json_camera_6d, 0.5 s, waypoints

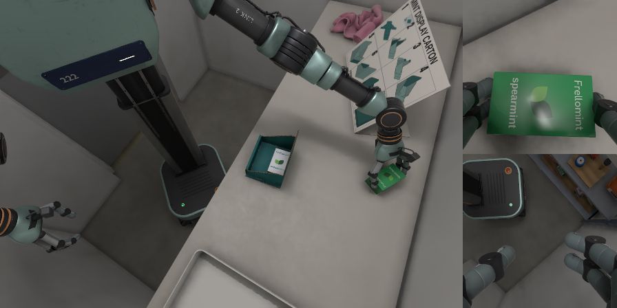R -443 201 638, 32 34 88, 36 82 -44, 49, tips 0 -34 145, 12 33 146, -12 32 146. L 511 74 753, 33 79 51, -89 45 -13, 90, tips 0 56 146, 12 -51 147, -12 -51 147. Base. Camera 796, -10 -44 -89
{"right": {"position": [-0.443, 0.201, 0.638], "rotation": [0.877, -0.459, -0.141, 0.358, 0.821, -0.445], "gripper": 0.049, "thumb": [0.000, -0.034, 0.145], "index": [0.012, 0.033, 0.146], "middle": [-0.012, 0.032, 0.146]}, "left": {"position": [0.511, 0.074, 0.753], "rotation": [0.329, 0.413, -0.849, -0.885, 0.448, -0.126], "gripper": 0.090, "thumb": [0.000, 0.056, 0.146], "index": [0.012, -0.051, 0.147], "middle": [-0.012, -0.051, 0.147]}, "base": [0.000, 0.000, 0.000]}

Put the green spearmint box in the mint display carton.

{"right": {"position": [-0.443, 0.201, 0.638], "rotation": [0.876, -0.460, -0.146, 0.358, 0.821, -0.444], "gripper": 0.049, "thumb": [0.000, -0.034, 0.145], "index": [0.012, 0.033, 0.146], "middle": [-0.012, 0.034, 0.146]}, "left": {"position": [0.509, 0.065, 0.734], "rotation": [0.329, 0.413, -0.849, -0.885, 0.448, -0.125], "gripper": 0.075, "thumb": [0.000, 0.042, 0.146], "index": [0.012, -0.039, 0.146], "middle": [-0.012, -0.040, 0.147]}, "base": [0.000, 0.000, 0.000]}
